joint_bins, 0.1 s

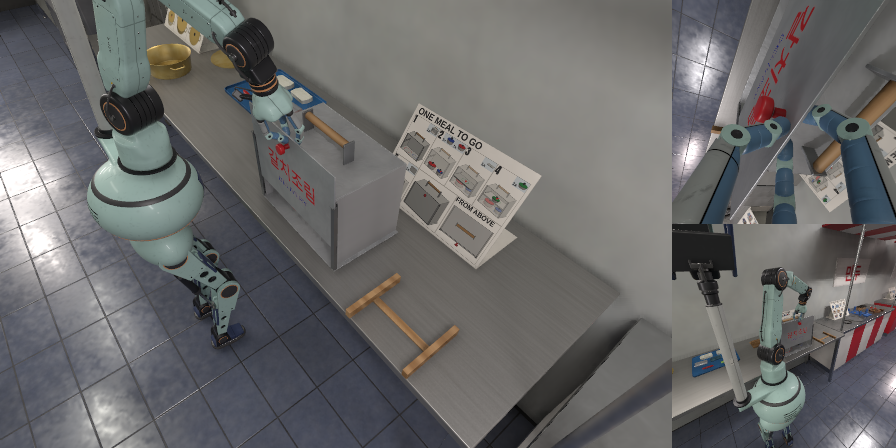R joints 67 8 103 19 64 -74, 239 -391 338, 25 1 -97, 97 -3 25, 19, tips 0 -2 145, 20 13 149, -22 14 150. Torso joints 317. Base. Camera -165 -1133 938, 41 54 -73, 80 -59 1

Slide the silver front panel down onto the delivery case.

128 129 129 128 127 127 35 128 128 128 128 128 128 128 128 128 128 128 128 128
